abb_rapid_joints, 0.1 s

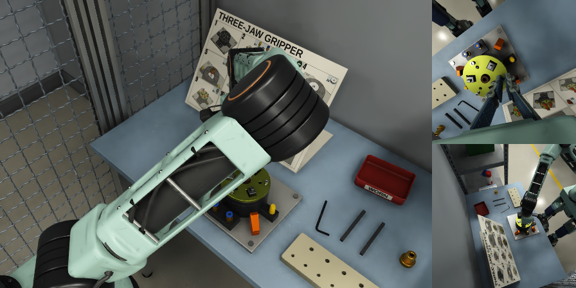R joints 38 46 63 109 -50 57 -116, 486 71 107, 0 0 -100, 27 96 0, 9. Torso joints 405. Base. Camera -28 -317 867, 50 45 -74, 67 -74 1
MoveAbsJ [37.5,46.3,62.7,109.2,-49.6,57.2,-115.9], vmax, fine, tool0;
g_MoveTo 8.8;
Set_torso [405.3];
Set_base [0.0,0.0,0.0];

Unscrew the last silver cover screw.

MoveAbsJ [37.6,46.4,62.6,109.0,-49.5,57.3,-115.7], vmax, fine, tool0;
g_MoveTo 23.8;
Set_base [0.1,0.0,0.0];
